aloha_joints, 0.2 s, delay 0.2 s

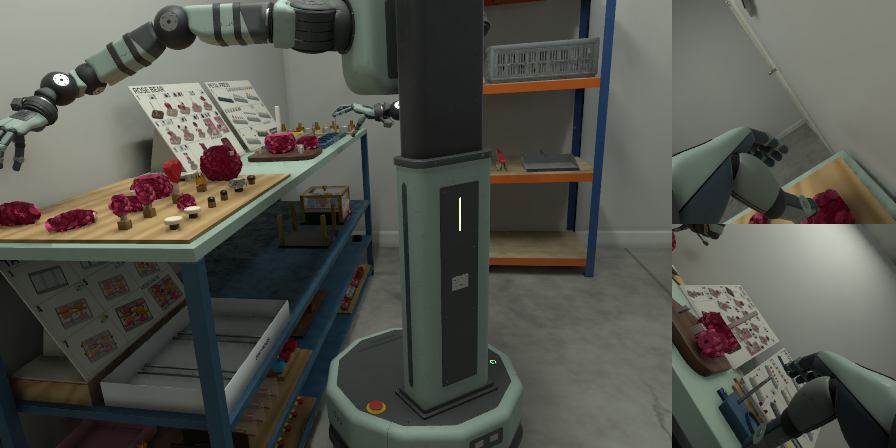R joints 58 16 47 2 -76 -32 -46, 639 -137 863, 45 63 -63, 25 59 77, 81, tips 13 -10 103, 18 89 104, 3 89 105, -11 90 102. L joints 109 60 -28 42 45 -28 60, 165 851 911, -7 37 -93, 84 -48 -26, 60, tips 12 -3 105, 17 -75 105, 3 -76 105, -11 -76 102. Torso joints 706. Base. Camera -986 681 1026, 87 -40 -28, -44 -90 -7
[1.900, 1.048, -0.493, 0.737, 0.792, -0.483, 1.050, 0.75, 0.012, -0.003, 0.105, 0.017, -0.075, 0.105, 0.003, -0.076, 0.105, -0.011, -0.076, 0.102, 1.017, 0.285, 0.827, 0.027, -1.327, -0.560, -0.800, 1.00, 0.013, -0.010, 0.103, 0.018, 0.089, 0.104, 0.003, 0.089, 0.105, -0.011, 0.090, 0.102, 0.706, 0.000, 0.000, 0.000]

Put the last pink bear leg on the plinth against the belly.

[1.779, 1.055, -0.423, 0.716, 0.756, -0.485, 1.110, 0.91, 0.012, 0.003, 0.105, 0.017, -0.082, 0.105, 0.003, -0.083, 0.105, -0.011, -0.083, 0.102, 1.016, 0.285, 0.828, 0.027, -1.326, -0.561, -0.800, 1.00, 0.013, -0.010, 0.103, 0.018, 0.089, 0.104, 0.003, 0.089, 0.105, -0.011, 0.090, 0.102, 0.706, 0.000, 0.000, 0.000]
